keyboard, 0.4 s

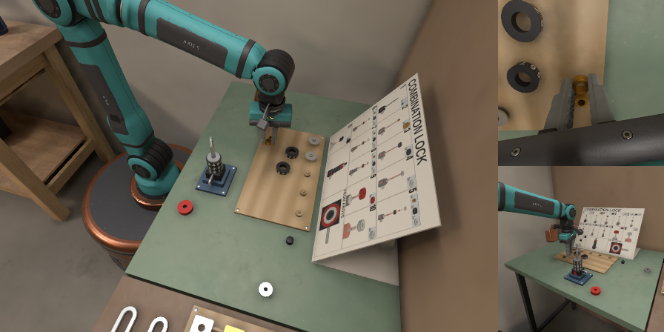R 58 603 592, 0 100 1, -100 -1 7, 17. Camera 655, 0 78 63, 100 0 0

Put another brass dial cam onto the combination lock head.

> a37 r80 s25 x6
